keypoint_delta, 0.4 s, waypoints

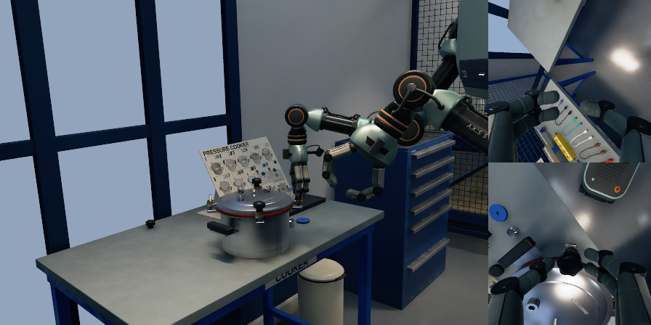R 155 367 1318, 0 100 0, 18 0 -98, 41, tips 0 -30 146, 12 28 147, -12 29 147. L 179 237 830, -57 81 12, 80 58 -17, 25, tips 0 22 130, 12 -20 131, -12 -20 130. Base. Camera 556, -1 20 98, 100 4 0

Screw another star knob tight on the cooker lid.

R497500498457500475547500525t500500500i500500500m500500500 L500499500500502501500502500t500501500i500500500m500500500 B500500500
